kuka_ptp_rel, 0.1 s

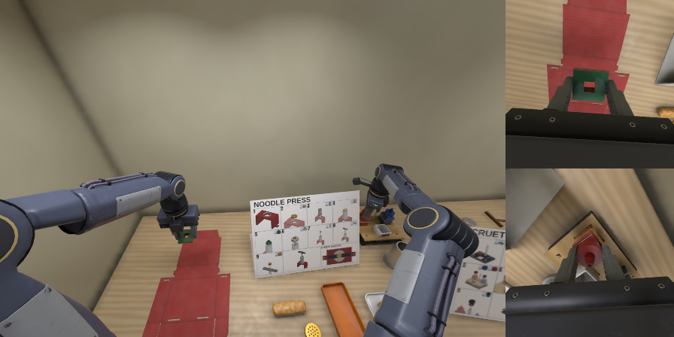R joints 33 55 17 41 -33 78 -78, 581 -511 105, 0 1 -100, 85 -52 0, 34. L joints -6 17 0 106 -23 61 23, 421 218 199, 0 0 -100, 9 -100 0, 47. Torso joints 595. Base. Camera 61 -2 743, 80 -1 -60, -1 -100 0

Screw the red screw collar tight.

R: PTP_REL {A1 -0.52, A2 -0.08, A3 -1.47, A4 -0.06, A5 1.21, A6 -0.18, A7 10.93}
R: GRIP(0.0)
L: GRIP(37.6)
